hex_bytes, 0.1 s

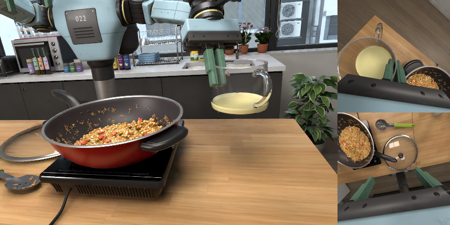R -388 -84 747, 0 100 0, -98 0 19, 110. L 88 111 474, 5 86 -50, -97 -8 -23, 7. Camera 349, -3 34 94, 100 8 0

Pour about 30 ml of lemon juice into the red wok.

8008008008008008000007FC89B7CB7D77FB83FFFF
